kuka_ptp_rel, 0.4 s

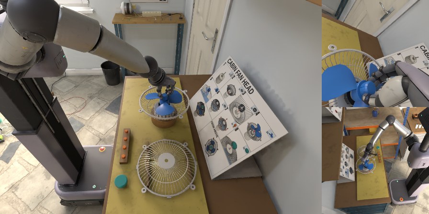R joints 133 29 23 103 137 12 170, 534 -97 159, -2 1 -100, 78 63 -1, 21, tips 11 20 104, 20 54 105, 5 54 105, -8 36 47. Torso joints 845. Base. Camera 485 -657 630, 4 72 -69, 100 -5 1

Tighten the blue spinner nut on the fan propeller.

PTP_REL {A1 1.82, A2 -4.44, A3 -3.56, A4 1.38, A5 8.24, A6 -3.61, A7 -1.07}
GRIP(6.0)
